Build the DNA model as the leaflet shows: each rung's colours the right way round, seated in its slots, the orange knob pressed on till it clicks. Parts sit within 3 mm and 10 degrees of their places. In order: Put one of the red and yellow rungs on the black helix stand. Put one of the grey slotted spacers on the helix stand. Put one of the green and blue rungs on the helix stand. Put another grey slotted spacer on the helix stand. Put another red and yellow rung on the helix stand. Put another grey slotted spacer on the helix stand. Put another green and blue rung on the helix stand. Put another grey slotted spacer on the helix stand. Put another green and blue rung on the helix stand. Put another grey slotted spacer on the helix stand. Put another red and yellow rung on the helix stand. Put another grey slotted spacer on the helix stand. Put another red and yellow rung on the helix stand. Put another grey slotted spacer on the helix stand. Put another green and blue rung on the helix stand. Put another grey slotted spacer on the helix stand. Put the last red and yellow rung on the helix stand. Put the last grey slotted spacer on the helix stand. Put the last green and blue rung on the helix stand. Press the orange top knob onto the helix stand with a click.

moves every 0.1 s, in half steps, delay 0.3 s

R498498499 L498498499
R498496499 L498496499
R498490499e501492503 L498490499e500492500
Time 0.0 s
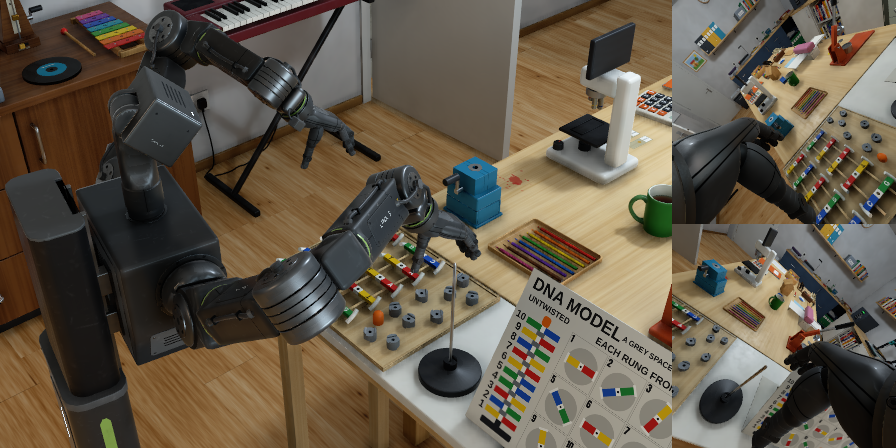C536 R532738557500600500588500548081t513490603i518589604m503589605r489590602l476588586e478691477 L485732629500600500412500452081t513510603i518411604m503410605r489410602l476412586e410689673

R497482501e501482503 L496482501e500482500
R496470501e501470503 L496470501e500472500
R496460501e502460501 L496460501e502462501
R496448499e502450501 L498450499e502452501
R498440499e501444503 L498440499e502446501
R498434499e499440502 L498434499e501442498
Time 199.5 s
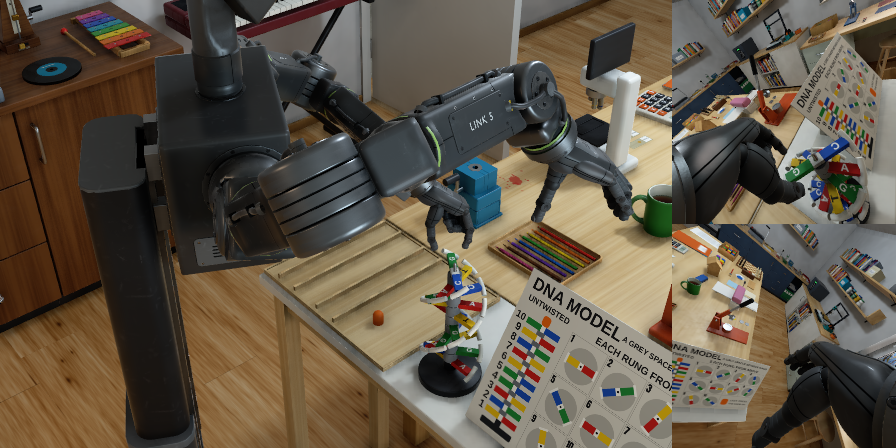C536 R566665485500600500598500518081t513490603i518589604m503589605r489590602l476588586e489617426 L537744577501598482400500496026t512488605i513434606m505464561r492466554l482467549e473699650

L490498505501504501500
L497498500
hold
hold
Lt500501500i500498500
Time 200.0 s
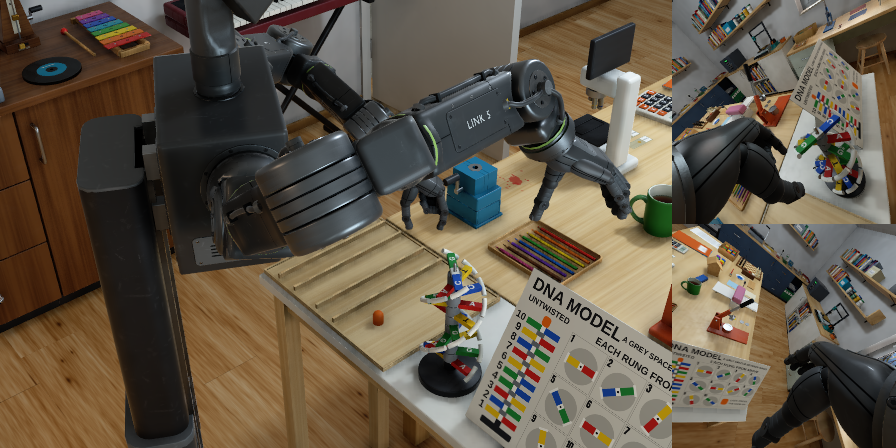C536 R565664485500600500598500518081t513490603i518589604m503589605r489590602l476588586e490617426 L528740583499599485400501508026t512488605i513434606m505464562r492466555l482467550e464691656

Lt500505501i501493501m500499510
Lt500513500i504485500m499489528
Lt500519499i505484499m499463539
Lt500517498i505485498m500452531
Li504491498m501466513
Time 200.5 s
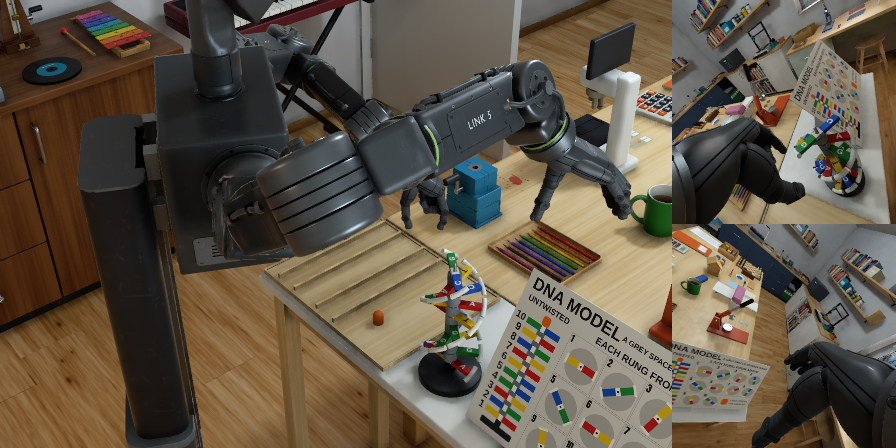C536 R565664485500600500598500518081t513490603i518589604m503589605r489590602l476588586e489617426 L528739583499599485400500509027t512488605i513433606m505464563r492466555l482467550e464691656

Lm501479501
hold
hold
L489530509500504500500t500495501i500504500m500508500
L478562518503508500500t500490501i500509500m500512500
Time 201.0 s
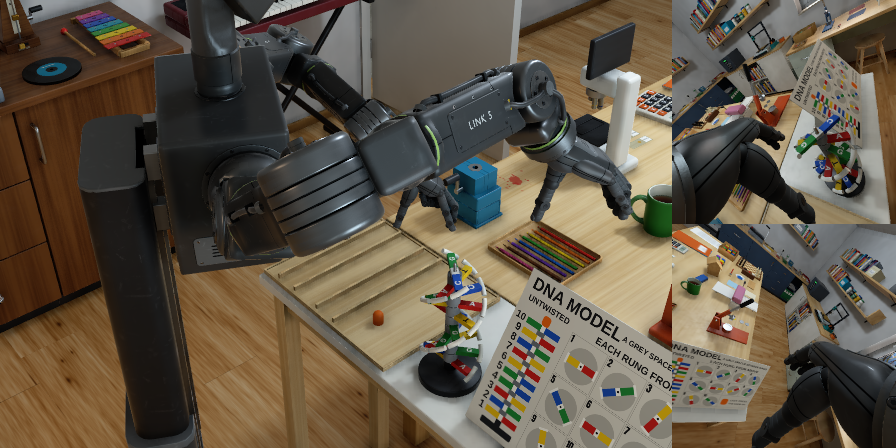C536 R566664485500600500598500518081t513490603i518589604m503589605r489590602l476588586e490617426 L528739583499599485400500509081t512510604i520413605m505417606r492466555l482467550e464691656

L464600529503512500500t500486501i500508499m500512500
L454626539504516498500t500488500i500505498m500512500
L449642545504518498500t500489500i500507499m500512500
L446650548507520498500t500495500m500505500e465518497
L445652547507520498500t500496500i500505500m500504500
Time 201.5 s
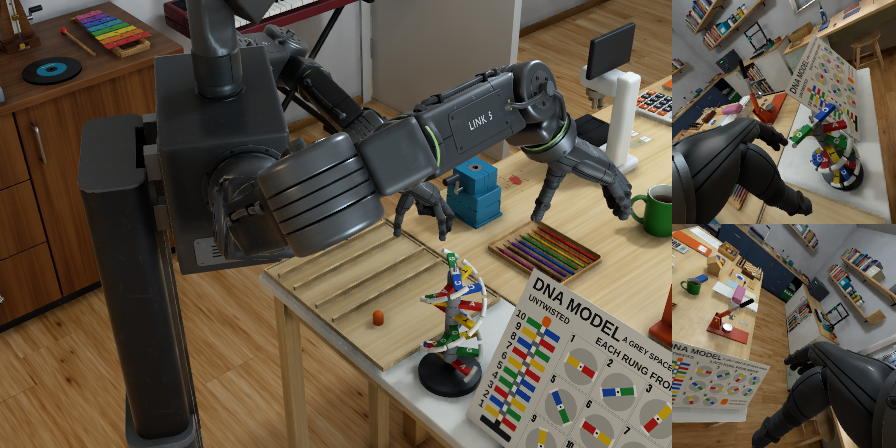C536 R566664485500600500598500518081t513490603i518589604m503589605r489590602l476588586e489617426 L526747585498599486401500512064t512500605i520424606m505423605r492466555l482467550e461692657

L445654547507520498500t500496500i500505500
L445652544506520500500
L446646542506520500500t500496500m500502500
L453624538504516498500t500499500m501500500
L464596529504512498500
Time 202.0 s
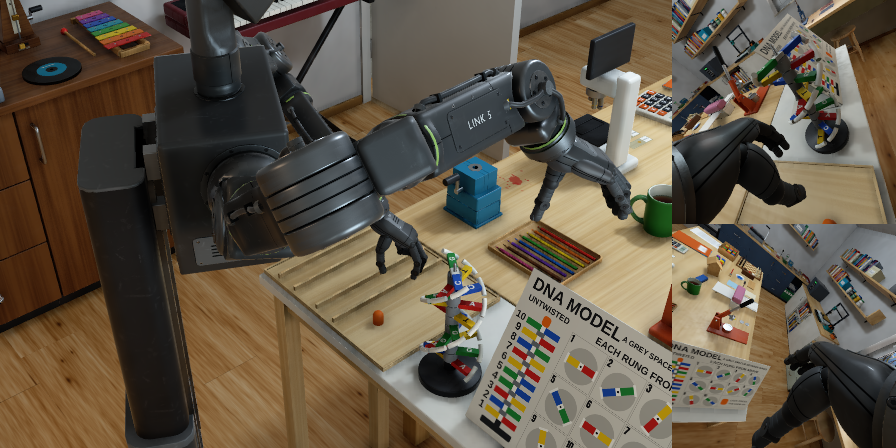C536 R565664485500600500598500518081t513490603i518589604m503589605r489590602l476588586e490617426 L516777595498600490403501525044t512489605i520432605m505433605r492466555l482467550e453696656

L476558519
hold
hold
L497502500
hold
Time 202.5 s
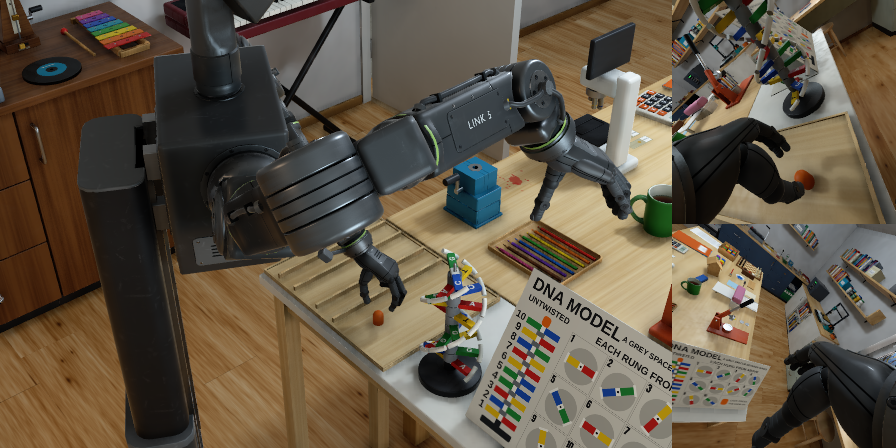C536 R565664485500600500598500518081t513490603i518589604m503589605r489590602l476588586e490617426 L508801602498600493407500536040t512487605i519434605m506434605r492466555l482467550e449705651

hold
L500520500t500495500i500505500m500505500
L500540500
L500546500t500495500i500505500m500505500
L499540499t500495500i500505500m500505500
L500524500t500495500i500505500m500505500
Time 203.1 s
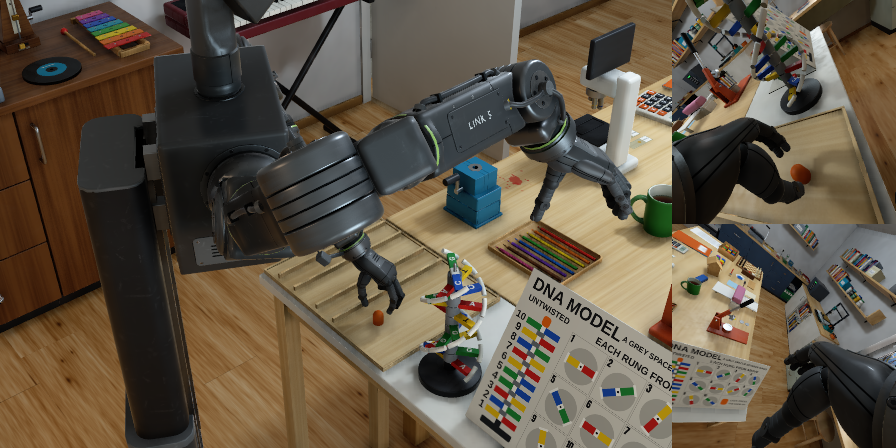C536 R565664485500600500598500518081t513490603i518589604m503589605r489590602l476588586e490617426 L507802602498600494407500536040t512487605i519434605m506434605r492466555l482467550e449706651

L499514501t500495500i500505500m500505500
Lt500495500i500505500m500505500
Lt500495500i500505500m500505500
Li500503500m500505500
L499496499500502500500t500496499m499502499
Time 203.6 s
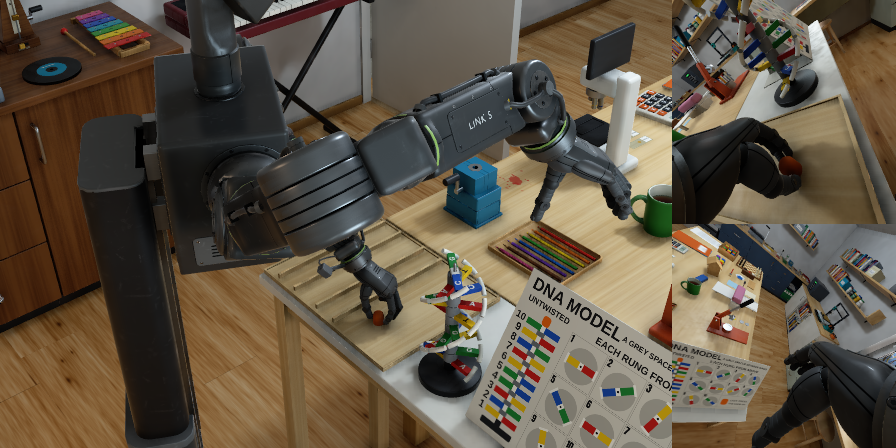C536 R565664485500600500598500518081t513490603i518589604m503589605r489590602l476588586e490617426 L508810603498600493407500536022t512478605i519444605m506444605r492466555l482467550e449711647

L499474499t501489497i500505499m499504498r500500499l500500499
L501444496500504500500t502482494i499508497m499507496r500500497l501500498
L512406487500508500500t502481493i499509496m500508496
L526376475500512500500t502481493i498511496m500509496l501500498
L536358462500516500500t502482494m500508497r500500498l500500498e546412544
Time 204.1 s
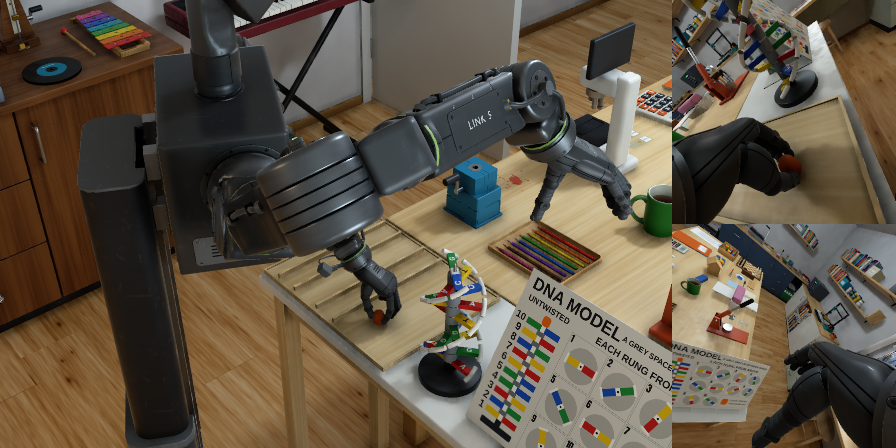C536 R565664485500600500598500518081t513490603i518589604m503589605r489590602l476588586e490617426 L508808603498600494407500536016t513475605i520446606m505447605r492466555l482467549e449711647

L540350452499518501500r500500498l500500498
L541348448499520501500r500500498l500500498
L541348445499520501500
L542348444499520501500r500500498l500499498
L545348444500520500500
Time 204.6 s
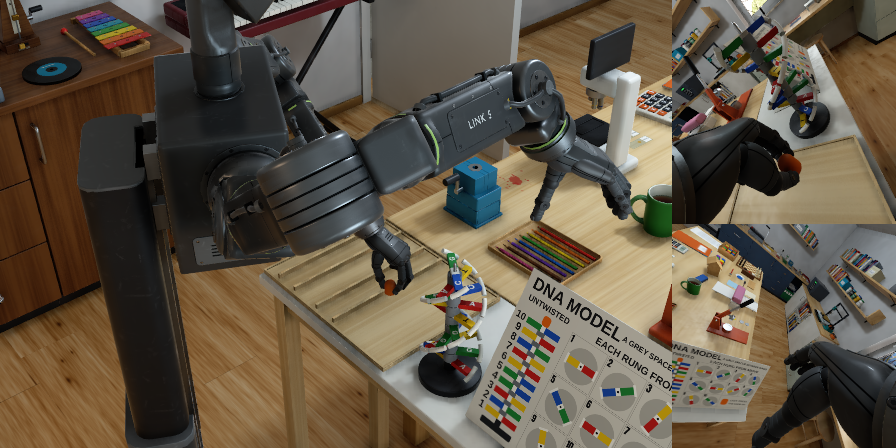C536 R566664485500600500598500518081t513490603i518589604m503589605r489590602l476588586e490617426 L514783597498600494410500545014t513474604i520447605m505448605r492466551l482467546e455696655

L549352439500522500500
L559364432500522500500t502482494r500499498l500499499e578458491
L574398416499522501500
L585436404499520501500
L582470407500516500500
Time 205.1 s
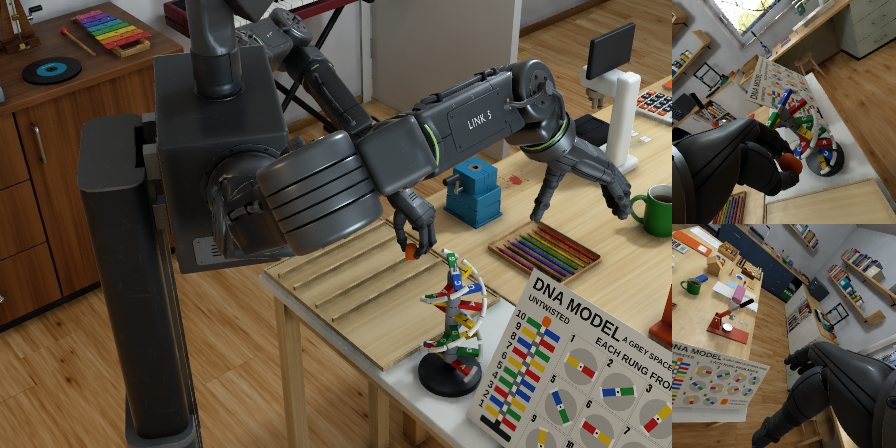C536 R565664485500600500598500518081t513490603i518589604m503589605r489590602l476588586e490617426 L524753585497600495417500556014t512474604i520446605m505449605r492466549l482466544e464684658

L566490422500510500500r499499499l500499500
L540500449
L518500475
hold
hold
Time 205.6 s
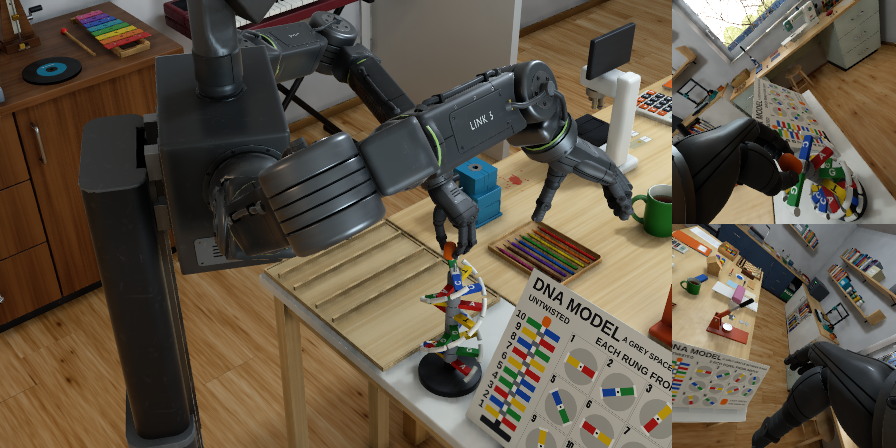C536 R566665485500600500598500518081t513490603i518589604m503589605r489590602l476588586e489617426 L539743569495600495424499565014t512474604i520446605m505449605r492465547l482465543e485683650

hold
L500500500
L499502501497500497500
L497504506494500494500
L495504509494500492500
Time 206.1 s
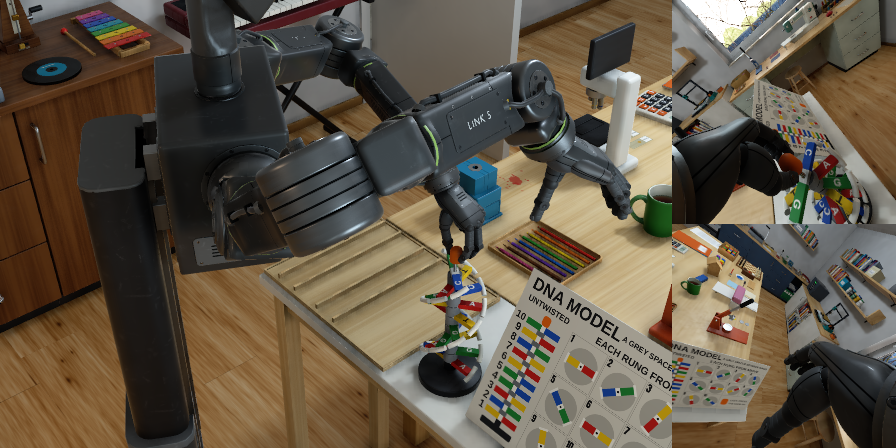C536 R565664485500600500598500518081t513490603i518589604m503589605r489590602l476588586e489617426 L541743567495600495424500566014t512474604i520446605m505449605r491464547l482465543e488684648

L495506509
L496506504
L499506501
L500510500
L499516499
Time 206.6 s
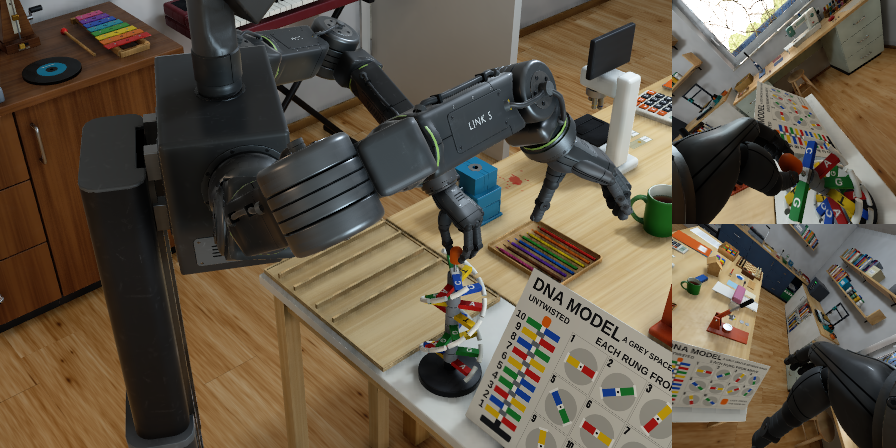C536 R565664485500600500598500518081t513490603i518589604m503589605r489590602l476588586e489617426 L541744568499600492425504566014t512474604i520446605m505449605r491464547l482465543e486685649

L497520500
L497524500i498512496m500506498r500499500
L497524500
L499522501
L499516501
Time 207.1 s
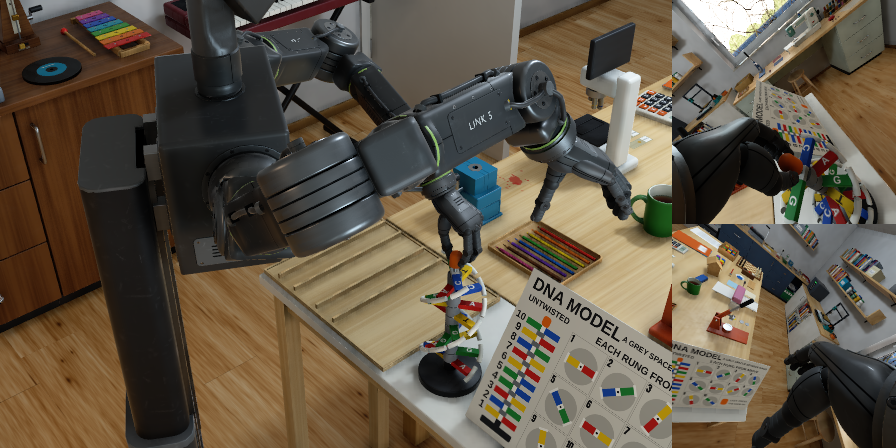C536 R566664485500600500598500518081t513490603i518589604m503589605r489590602l476588586e489617426 L541746568499600492425505566013t512474604i520447605m505449604r491464547l482465543e486686649

hold
hold
hold
L500500500
L499494501
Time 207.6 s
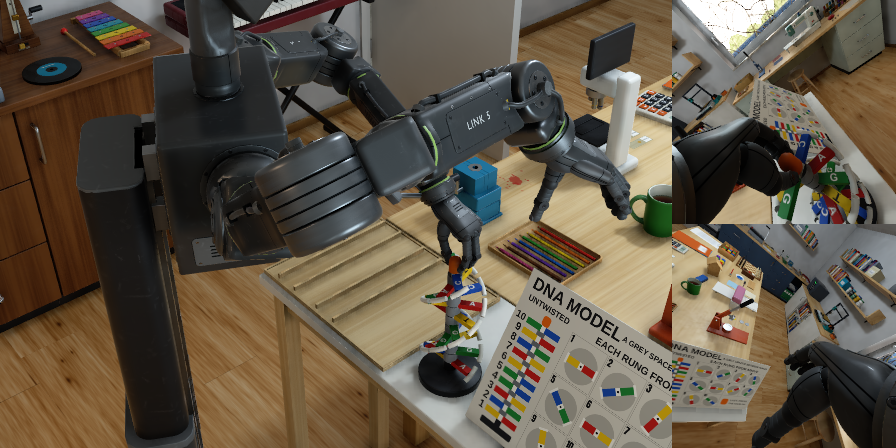C536 R565664485500600500598500518081t513490603i518589604m503589605r489590602l476588586e490617426 L540749568499600492425505566013t512474604i520447605m505450605r491464547l482465543e486688648

L499492501
L499492501
hold
hold
hold
hold
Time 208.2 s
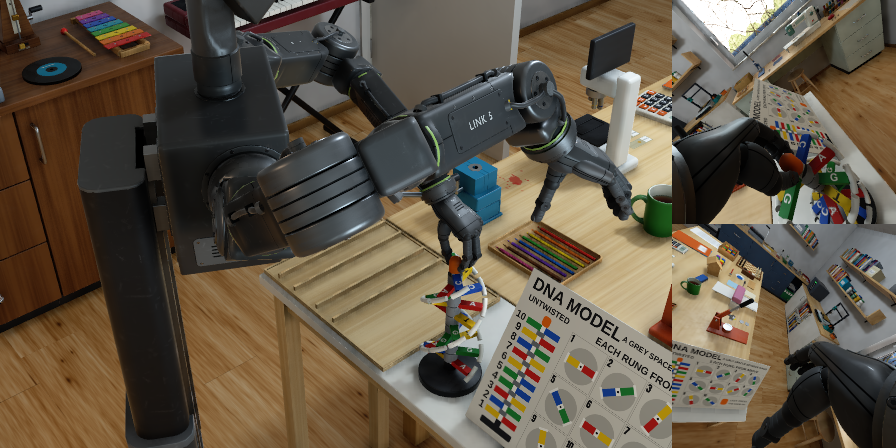C536 R566665485500600500598500518081t513490603i518589604m503589605r489590602l476588586e490617426 L541749568499600492425504566013t512474604i520447605m505450605r491464547l482465543e486687649

hold
Lt501491497i499506498m500503499
L499498499t500499500i500500501m500501500
Lt500501500i500499500m500499500
Lt500501500i500498500m500498500
Lt500501499i500498499m500497499
Lt500502500i500497500m500497500
L497496500t500508500i500492500m500491500r500502502l500502502
L497488500t500512500i500487500m500486500r500501503l500501502
L496464502t500511500i500490500m500488500r500501506l500502504
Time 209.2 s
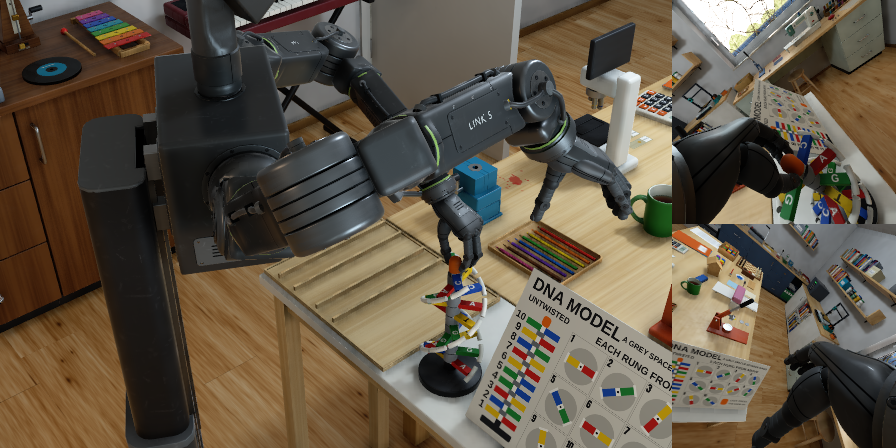C536 R565664485500600500598500518081t513490603i518589604m503589605r489590602l476588586e489617426 L541749568499600492425505565019t512477604i520444605m506447605r491464547l482465543e486687649

L494440506r500501505l500500503
L485424524m500497500r500500503e482452525
L472420547r500500502l501500501e457440539
L450426585l501500501
L435436612l500500501
